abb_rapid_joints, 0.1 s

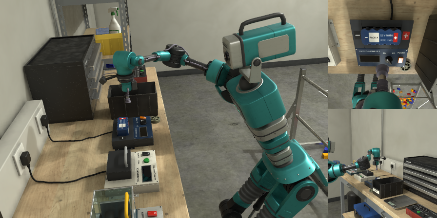R joints 133 36 -89 92 105 -101 43, 525 -163 165, 0 0 -100, 24 -97 0, 40. Torso joints 406. Camera 464 1008 720, -7 -89 -46, -99 10 -5
MoveAbsJ [132.6,35.9,-89.1,91.6,104.9,-100.7,43.2], vmax, fine, tool0;
g_MoveTo 40.0;
Set_torso [406.1];

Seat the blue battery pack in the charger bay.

Stop;
